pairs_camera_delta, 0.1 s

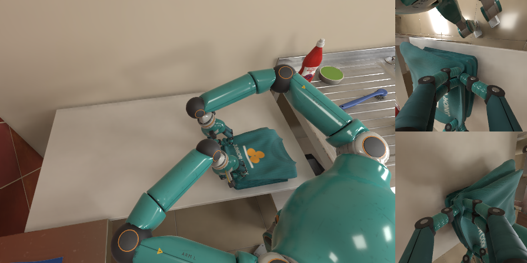R 111 43 920, 49 52 70, 87 -31 -38, 3, tips 0 -11 145, 12 10 146, -12 8 146. L 142 158 834, 48 43 76, -85 45 28, 0, tips 0 6 143, 12 -8 146, -12 -9 146. Base. Camera 842, 0 -60 -80

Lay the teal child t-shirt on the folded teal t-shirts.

R: position x=-8 y=+6 z=+6 rotation rx=-0.1 ry=+0.8 rz=-0.6 grip=-3 thumb thumb_x=+0 thumb_y=+10 thumb_z=-5 index index_x=+0 index_y=-9 index_z=-3 middle middle_x=+0 middle_y=-8 middle_z=-3 | L: position x=-7 y=+5 z=+5 rotation rx=-0.1 ry=+0.8 rz=-0.6 thumb thumb_x=+0 thumb_y=-8 thumb_z=-4 index index_x=+0 index_y=+7 index_z=-3 middle middle_x=+0 middle_y=+7 middle_z=-3 | base forward=+0 left=+0 turn_left=+0.0
